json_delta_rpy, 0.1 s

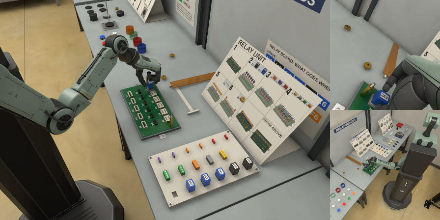R -47 595 58, 1 2 -100, 31 95 2, 18, tips 20 30 148, 20 83 150, 8 53 82, -13 48 76. Base. Camera 718 96 784, -56 43 -71, 61 79 -1

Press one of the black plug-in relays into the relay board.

{"arm": {"position": {"x": 2.9, "y": -0.3, "z": 8.7}, "grip": 0.15}}
